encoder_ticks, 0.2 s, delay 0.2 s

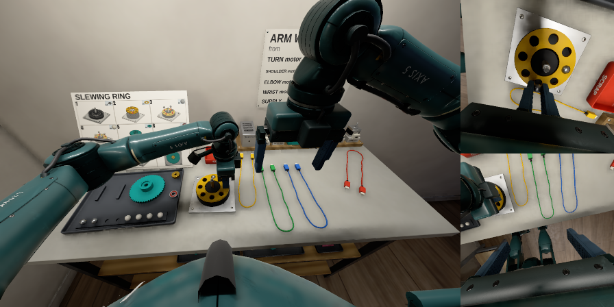R joints 96 39 -65 123 -70 111 -92, 327 -133 255, 0 0 -100, 0 -100 0, 110. L joints 76 13 -81 91 -103 96 -12, 438 -7 66, 0 0 -100, 100 4 0, 14. Torso joints 402. Base. Camera 113 -5 478, 75 -4 -66, -6 -100 0
3136,2492,1305,3445,1252,3309,1007,110,2917,2194,1126,3082,875,3139,1917,14,402,0,0,2048

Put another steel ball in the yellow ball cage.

3136,2492,1305,3445,1252,3309,1007,110,2907,2197,1118,3078,866,3129,1911,8,402,0,0,2048
